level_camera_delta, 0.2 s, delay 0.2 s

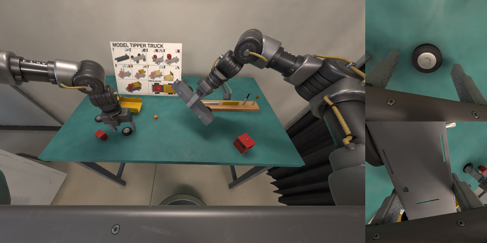R 51 391 419, -57 82 -8, -50 -42 -76, 70. L -289 501 349, 0 100 0, 99 0 13, 82. Base. Head 0 52. Camera 536, 0 79 62, 100 0 0

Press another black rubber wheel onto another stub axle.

R500498500465550495490 L500515500500500500500 B500500500
